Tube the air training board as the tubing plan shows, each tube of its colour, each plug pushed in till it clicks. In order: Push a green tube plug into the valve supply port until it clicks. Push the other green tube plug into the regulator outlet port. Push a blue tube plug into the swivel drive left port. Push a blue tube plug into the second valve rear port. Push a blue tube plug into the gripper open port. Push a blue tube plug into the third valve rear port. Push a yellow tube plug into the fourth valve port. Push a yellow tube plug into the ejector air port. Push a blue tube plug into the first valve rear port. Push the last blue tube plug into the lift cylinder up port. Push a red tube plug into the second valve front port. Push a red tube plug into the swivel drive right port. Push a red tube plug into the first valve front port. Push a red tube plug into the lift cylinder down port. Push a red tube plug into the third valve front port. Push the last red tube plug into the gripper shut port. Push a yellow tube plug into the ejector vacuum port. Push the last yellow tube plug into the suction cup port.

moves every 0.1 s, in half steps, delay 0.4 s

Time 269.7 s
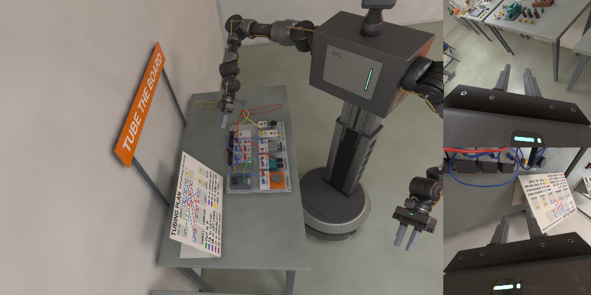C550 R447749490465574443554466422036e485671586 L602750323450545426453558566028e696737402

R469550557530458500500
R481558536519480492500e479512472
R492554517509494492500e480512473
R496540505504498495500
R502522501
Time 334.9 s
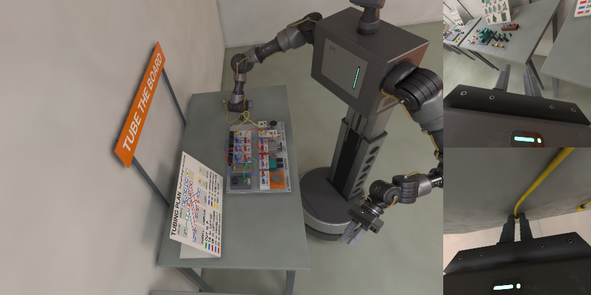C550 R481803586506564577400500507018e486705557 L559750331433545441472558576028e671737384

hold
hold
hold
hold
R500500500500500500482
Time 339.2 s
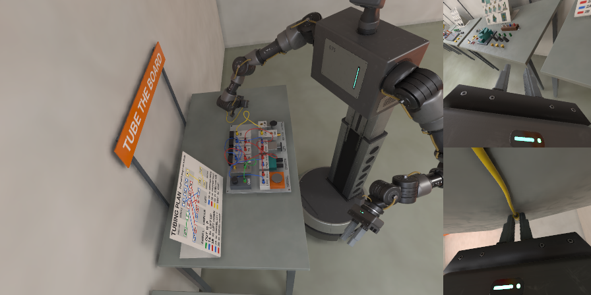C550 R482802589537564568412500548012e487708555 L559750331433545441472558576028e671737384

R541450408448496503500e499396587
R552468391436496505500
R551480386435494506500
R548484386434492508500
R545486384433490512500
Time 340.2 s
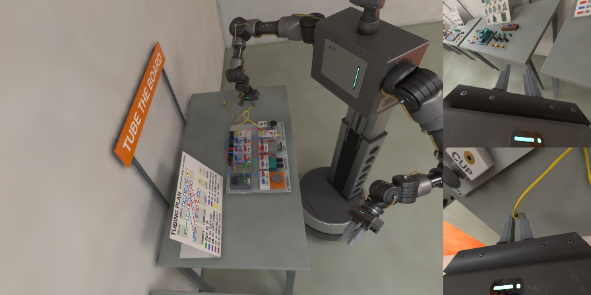C550 R498782550522597507406519529012e491676592 L559750331433545441472558576028e671737384

R546484389438490526500
R540486400445492526500
R535496411451494525500e521546506
R523518437466498519500
R513538460478498513500
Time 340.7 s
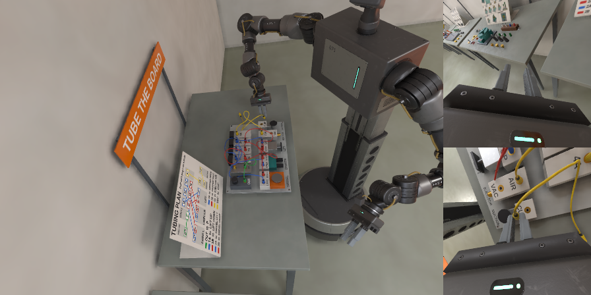C550 R509778522506591459401512512012e502681603 L559750331433545441472558576028e671737384

R503544480490500507500
R499540492495500504500
R500524497
R500512500
hold
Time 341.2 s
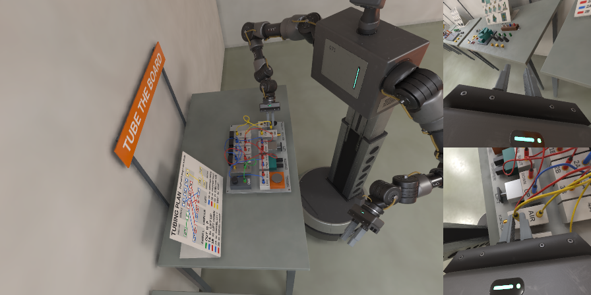C550 R514783507495577437400500507012e504692601 L559750331433545441472558576028e671737384

hold
hold
R500502500
R500504500
R500508500
R498510499
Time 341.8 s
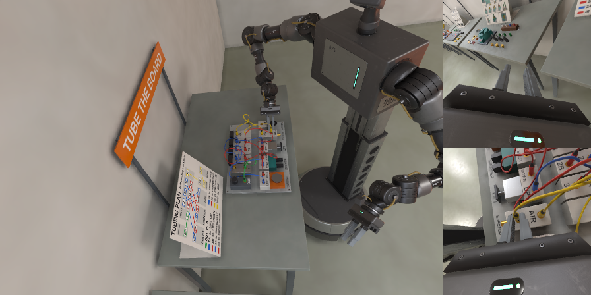C550 R514786506495577436400500507012e504694600 L559750331433545441472558576028e671737384

R500510497
R500510500
R500512500
R500518500
R500518497
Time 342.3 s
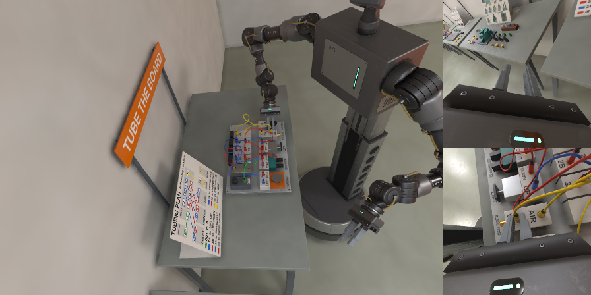C550 R514788506495577436400500507012e504695600 L559750331433545441472558576028e671737384

R500514497
R500516497
R500518497
R500520497
R500518497
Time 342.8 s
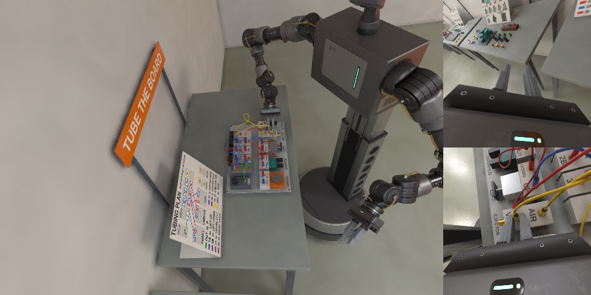C550 R514790507495576436400500508012e504697599 L559750331433545441472558576028e671737384

R498500499
hold
hold
hold
hold
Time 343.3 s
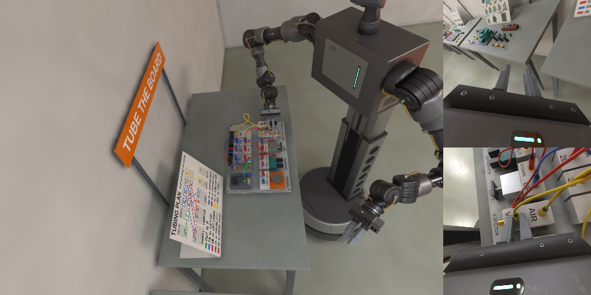C550 R514791507495576435400499508012e505698599 L560750331433545441472558576028e671737384

hold
R500500497500500500517
hold
hold
hold
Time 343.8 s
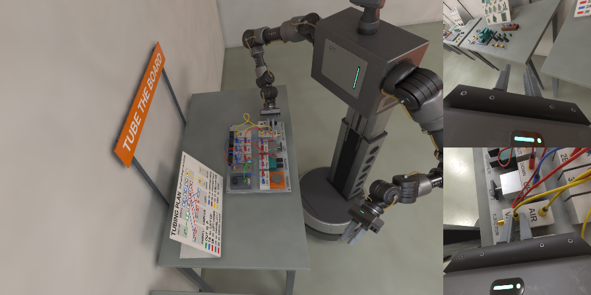C550 R514791506495577436400500507012e504698599 L559750331433545441472558576028e671737384

hold
hold
R502490507501498498500
R504470518501496496500
R499446534504490488500
R493426552511484478500
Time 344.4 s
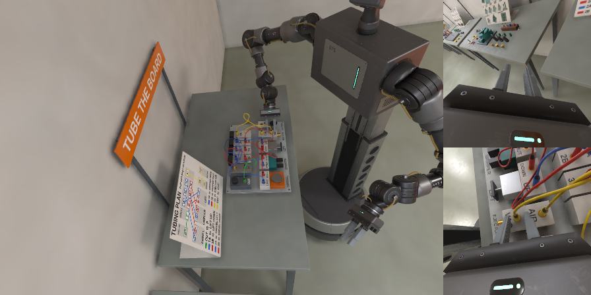C550 R514791506495577436400500507029e504698598 L559750331433545441472558576028e671737384

R477434568525484476500
R454468578543488480500
R437500577557490488500
R433518569564490498500e433480432
R440524560566486505500
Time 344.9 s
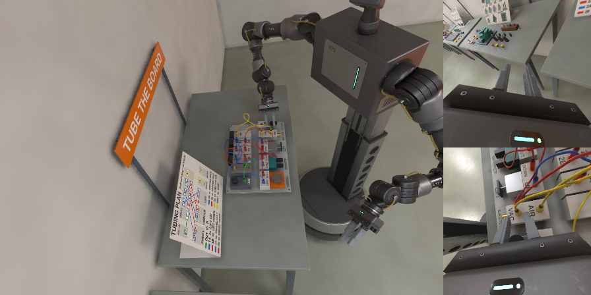C550 R514782512505579438400507501029e505687604 L559750331433545441472558576028e671737384

R441524555567482511500
R446522552566480515500
R446520552564480518500
R449520551560482520500
R448520549556484519500
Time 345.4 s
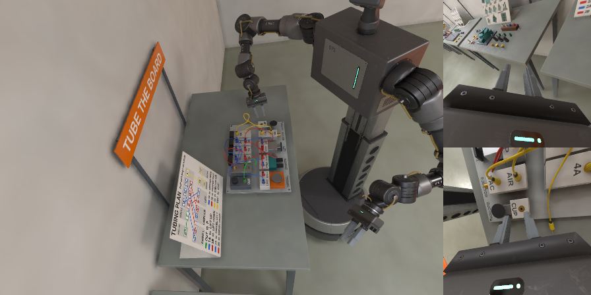C550 R500781531515597484401515497029e491678591 L559750331433545441472559576028e671737384

R453524540548488519500e469526384
R460532527541492516500e477526385
R469536512530496513500e486528399
R483536492517498508500e495530426
R495528486508500506500e500524453
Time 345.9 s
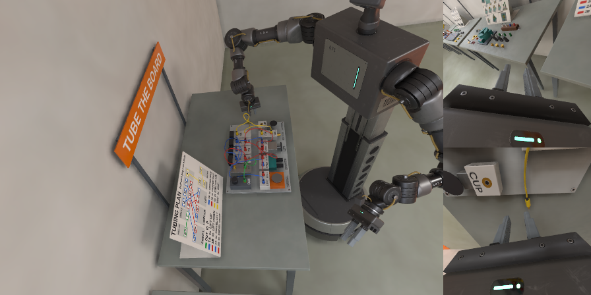C550 R487786544501594533401505488029e479683564 L559750331433545441472558576028e671737384

R500514493503500502500
hold
hold
hold
R500520500
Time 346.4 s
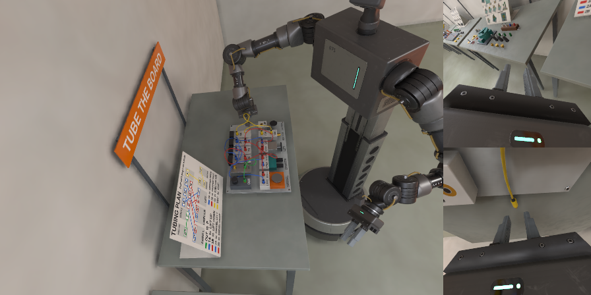C550 R482794544493586550401500486029e478689548 L559750331433545441472558576028e671737384

R500540503502500501500
R504548505
R501540506
R502524504
hold
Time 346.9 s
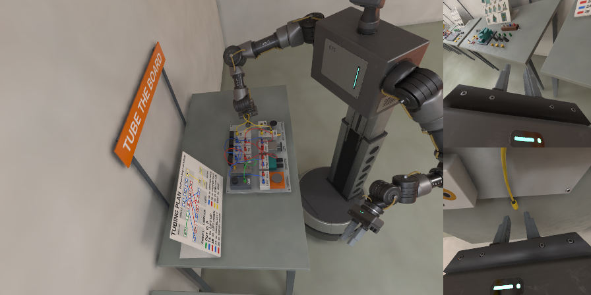C550 R482796544493586550401500486029e478691547 L559750331433545441472558576028e671737384

R500500500
hold
hold
R500500500500500500472
hold
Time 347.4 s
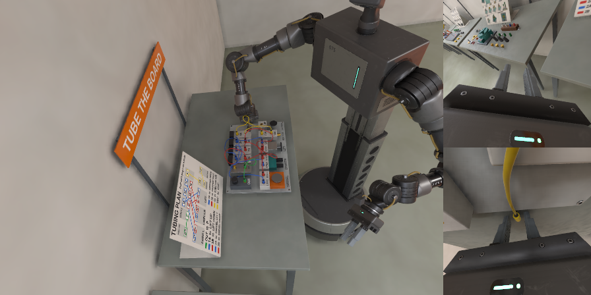C550 R483803545492586551401500485029e480695546 L559750331433545441472558576028e671737384

hold
hold
hold
hold
hold
hold
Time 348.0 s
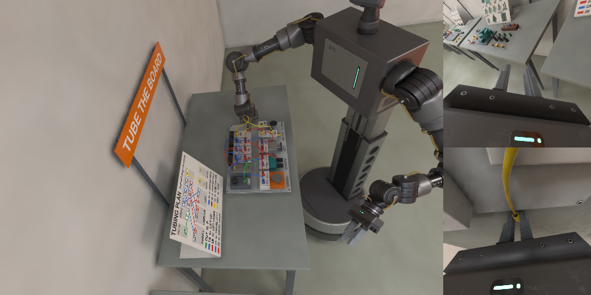C550 R483803545492586551401500486012e480695546 L559750331433545441472558576028e671737384

R502478504495502494500
R503456510487504488500
R501440516473506480500
R504436515460508473500
R509438504450506467500
R518448489442502467500e539442634
R525464476437496470500e547460618
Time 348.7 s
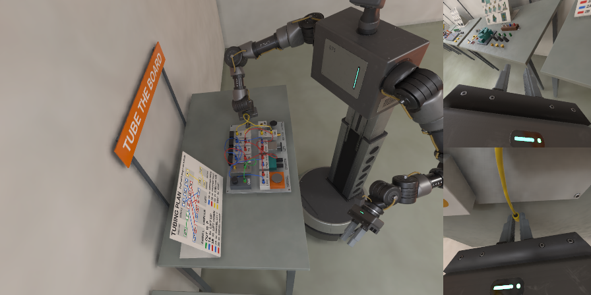C550 R483796547500590543401506487012e479688556 L559750331433545441472558576028e671737384

R527476468433492472500
R528484466430488480500
R528486466427486487500
R531488466424484495500
R533488462424486498500
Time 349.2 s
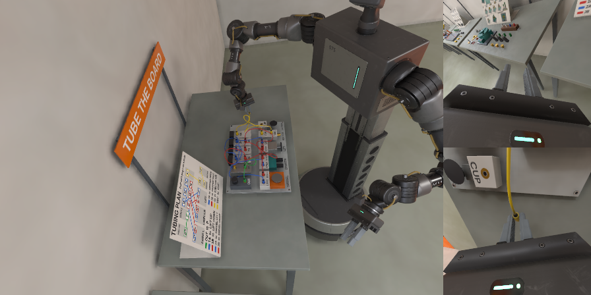C550 R487785544524597497405523479012e488675587 L559750331433545441472558576028e671737384

R538486456428490499500
R540486450437494497500
R540496450457498498500
R539510454475502496500
R527524470490502497500
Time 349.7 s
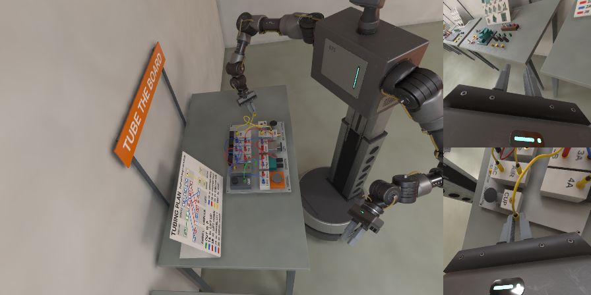C550 R495782534533577446410508457012e501678603 L559750331433545441472559576028e671737384

R511532488
R500526500
hold
hold
hold
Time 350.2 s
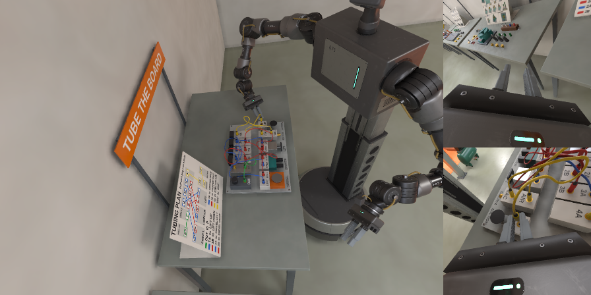C550 R502785525534564431410500456012e502685602 L559750331433545441472558576028e671737384

hold
hold
hold
hold
hold
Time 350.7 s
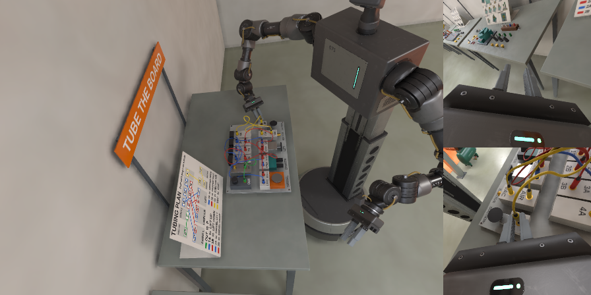C550 R502786525534564431410500456012e502686601 L559750331433545441472558576028e671737384

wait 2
R502504501497500500500
R500508503494500501500
R500510503
R499510502
R500510500
R501510498e493502492
R501514498
R500518500
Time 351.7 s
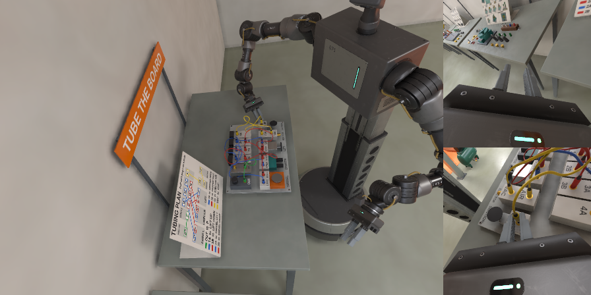C550 R502788526534562429410499456012e502688601 L559750331433545441472558576028e671737384

R501518498
R501514498
R501516498
R501520498
R501522498
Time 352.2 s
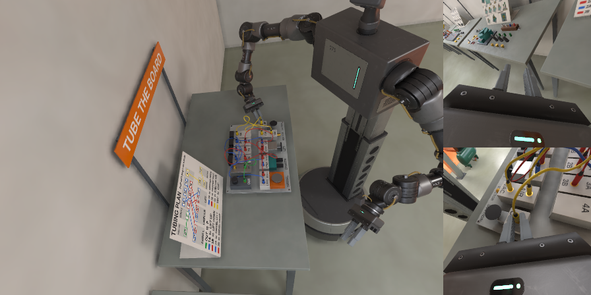C550 R502790526534562429410499456012e501689599 L559750331433545441472558576028e671737383

R500522497
R500500500502500501500
hold
hold
R499500502
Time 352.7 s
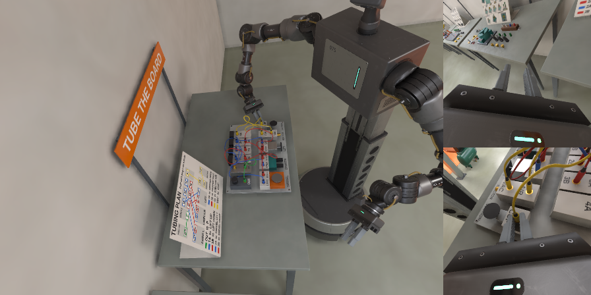C550 R502791526534561428410499456012e501690599 L560750331433545441472558576028e671737383

hold
hold
R500500500501500498540
R500500500501500498540
R500500500500500500540
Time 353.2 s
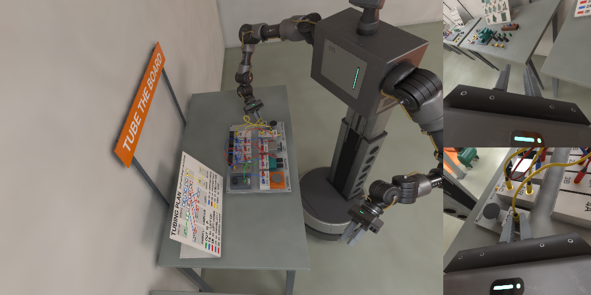C550 R502791526534561429410499456012e501690599 L559750331433545441472558576028e671737383

R500500500500500500527
hold
hold
R498490506
R492472517
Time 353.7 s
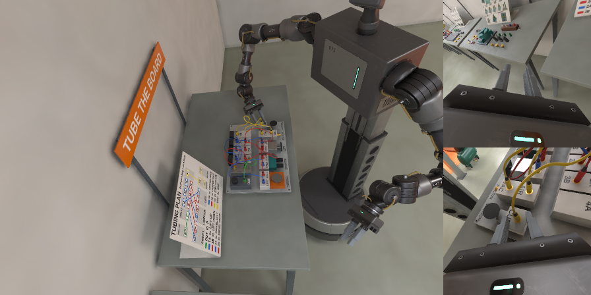C550 R502792526534562429410499456050e501690599 L559750331433545441473559576028e671737383

R485446534
R477422548
R473400560
R475382566
R486378565500500500500
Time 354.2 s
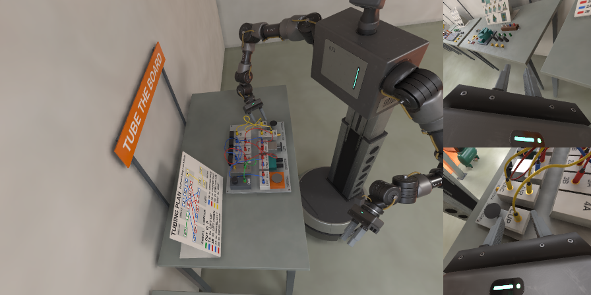C550 R501788528534562429410499456055e502686602 L559750331433545441473558576028e671737383

R503378555
R519390542
R526404532
R525424524
R521442516
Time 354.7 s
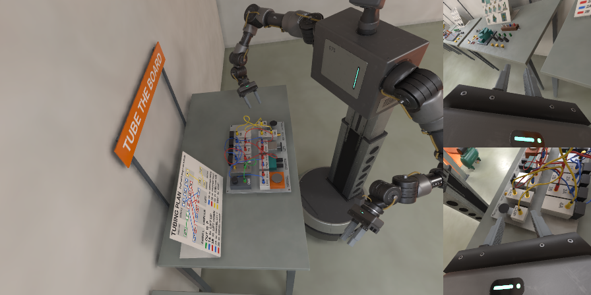C550 R496762543533562429410499457055e516670617 L559750331433545441472559576028e671737384

R513464510
R506482505
hold
hold
hold
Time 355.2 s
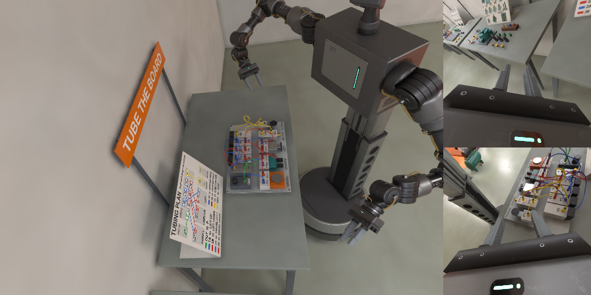C550 R502742549533562429410499457055e530665624 L559750331433545441472558576028e671737383

hold
hold
hold
hold
hold
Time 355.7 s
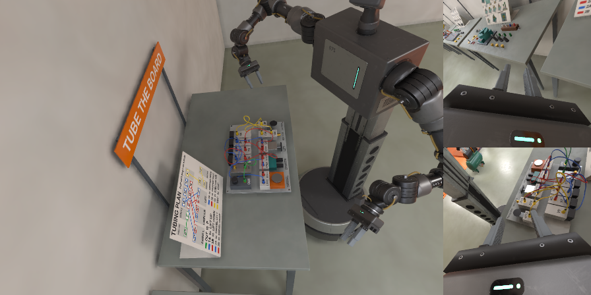C550 R502741550534562429410499456055e530664624 L559750331433545441472558576028e671737383

hold
hold
hold
hold
hold
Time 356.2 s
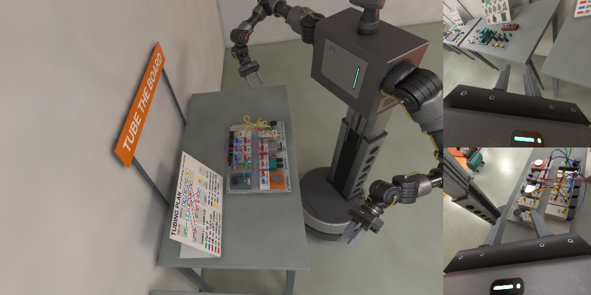C550 R502741550534562429410499456055e530664624 L559750331433545441472558576028e671737383

done
